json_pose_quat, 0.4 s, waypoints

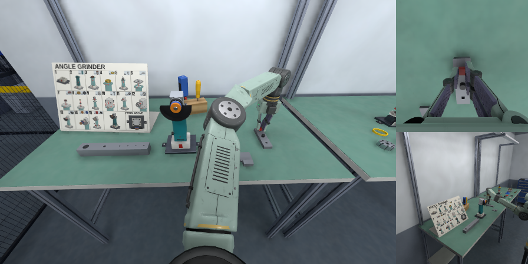R 867 -216 44, 0 0 -100, 14 -99 0, 13. Base. Head 9 39. Camera 241 13 481, 77 12 -63, 15 -99 0
{"arm": {"position": [0.867, -0.216, 0.044], "rotation": [0.001, 0.998, 0.069, -0.002], "gripper": 0.013}, "base": [0.000, 0.000, 0.000], "head": [0.149, 0.679]}

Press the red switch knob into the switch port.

{"arm": {"position": [0.862, -0.178, 0.066], "rotation": [-0.006, 0.995, 0.068, 0.067], "gripper": 0.000}}
